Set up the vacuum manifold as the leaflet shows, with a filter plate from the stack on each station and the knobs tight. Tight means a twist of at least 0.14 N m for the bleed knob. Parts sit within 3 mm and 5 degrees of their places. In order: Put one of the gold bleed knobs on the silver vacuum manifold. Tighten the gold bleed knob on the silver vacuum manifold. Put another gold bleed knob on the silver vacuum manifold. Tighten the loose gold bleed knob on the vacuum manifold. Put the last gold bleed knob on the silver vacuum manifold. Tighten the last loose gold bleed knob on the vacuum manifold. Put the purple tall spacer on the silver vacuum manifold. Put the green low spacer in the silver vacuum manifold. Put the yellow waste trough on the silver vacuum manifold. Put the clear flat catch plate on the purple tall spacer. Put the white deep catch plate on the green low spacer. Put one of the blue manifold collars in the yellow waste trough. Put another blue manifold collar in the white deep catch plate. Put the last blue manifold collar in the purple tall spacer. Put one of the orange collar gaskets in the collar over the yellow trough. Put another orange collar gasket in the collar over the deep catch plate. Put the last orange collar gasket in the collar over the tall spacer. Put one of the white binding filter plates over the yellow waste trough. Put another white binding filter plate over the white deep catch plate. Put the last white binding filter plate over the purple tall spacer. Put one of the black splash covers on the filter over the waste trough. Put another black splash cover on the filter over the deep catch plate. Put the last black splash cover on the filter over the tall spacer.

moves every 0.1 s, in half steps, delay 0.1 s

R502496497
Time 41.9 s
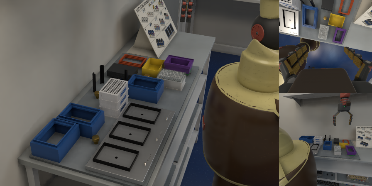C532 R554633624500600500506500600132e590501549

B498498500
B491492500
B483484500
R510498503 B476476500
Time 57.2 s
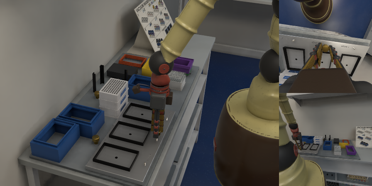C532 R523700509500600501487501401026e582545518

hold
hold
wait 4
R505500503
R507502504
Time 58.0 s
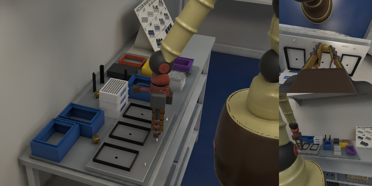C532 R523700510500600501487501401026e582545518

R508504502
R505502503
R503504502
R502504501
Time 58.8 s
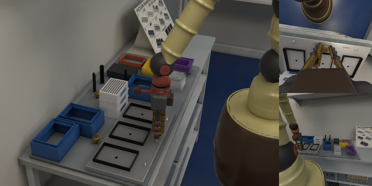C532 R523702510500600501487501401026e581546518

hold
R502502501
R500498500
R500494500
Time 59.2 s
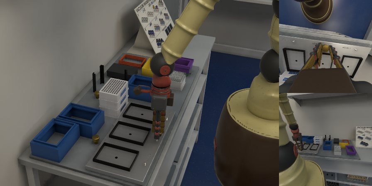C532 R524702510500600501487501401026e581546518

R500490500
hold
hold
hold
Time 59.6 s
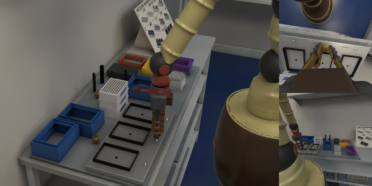C532 R523701510500600501487501401026e582545518

hold
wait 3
R502498504
R501500505
R501502505
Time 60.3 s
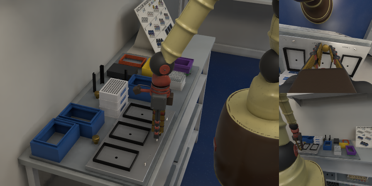C532 R523702510500600501487501401026e581545518

R502502504
R503504502
R502506501
hold
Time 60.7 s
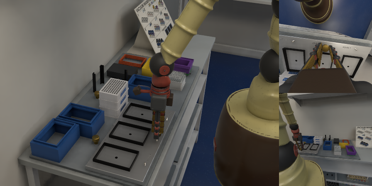C532 R523703510500600501487501401026e580546518

hold
hold
R502502501
R502506501
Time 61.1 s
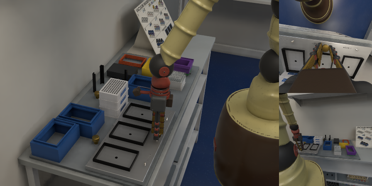C532 R523704510500600501487501401026e580546518

R502508501
R502504501500502500500
R503502502499516502500
R503502502499538502500
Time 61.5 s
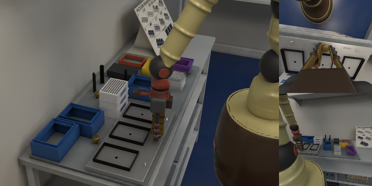C532 R523705510500600501483501401026e579547518

R503502502500572500500
R503502502500600500500
R503502502499616502500
R503502502499620502500
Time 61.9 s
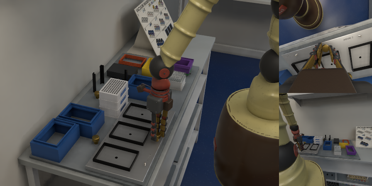C532 R524705510500600501429500429026e579547518

R503502502499620502500
R502500501499620502500
R502500501499620502500
R502502501499622502500
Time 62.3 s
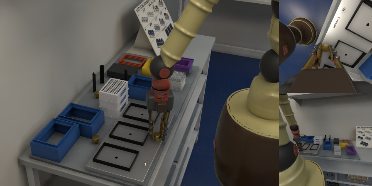C532 R524705509500600501400500505026e579547518

R500502500499622502500e489502498
R500502500499622502500
R499502502499620502500
R499500502499620502500
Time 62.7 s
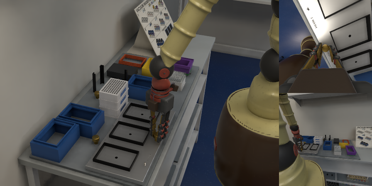C532 R524705508501600501437500578026e578547518

R499502502501620503500
R499502502501622503500
R498502503501622503500
R498500503501622503500
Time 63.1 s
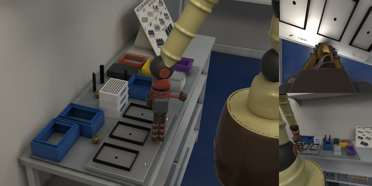C532 R523705508501600500515500599026e578547518

R496500502501620503500
R498502503501620503500
R497502505501622503500
R497502505501622503500
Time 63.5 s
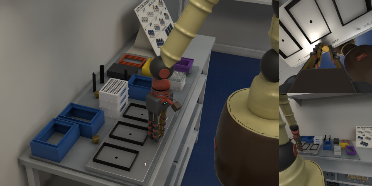C532 R522705508501600500584499555026e578547518

R499500506501620503500
R499500506501620503500
R499500506501622503500
R499500506501622503500
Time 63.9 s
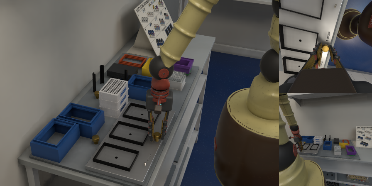C532 R522705509501600500597499475026e578547518

R499500506501620503500
R499500506502616501500
R501500505502592501500
R501502505502560501514
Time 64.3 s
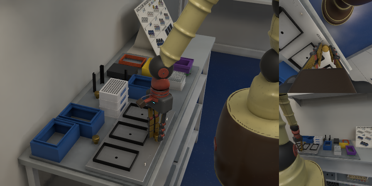C532 R522705510501600499552499415026e578548518

R501502505502530501513
R501502505502512501500
hold
hold
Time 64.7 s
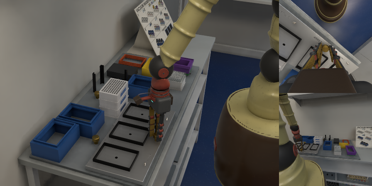C532 R522705510500600500540499409028e578548518

hold
hold
hold
R502496501500498500500
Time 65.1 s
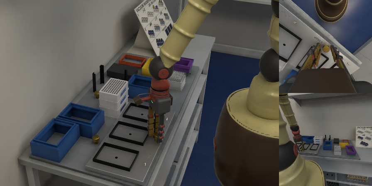C532 R522706511500600500540500409039e578548518

R502494501500484500500
R502494501500470500500
R503494499499456502500
R504496500500444500500
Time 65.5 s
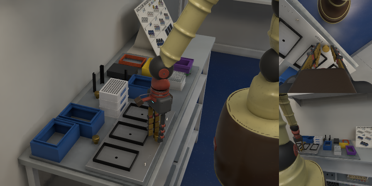C532 R522705510500600500556500417039e579547518

R503496502500420500500
R503496502500398500500
R503498502500384500500
R503498502500380500500
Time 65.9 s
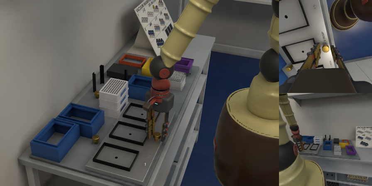C532 R522705510500600500595500469039e579547518

R502498501500380500500
R501496503500382500500
R501496503500382500500
R503496502500380500500
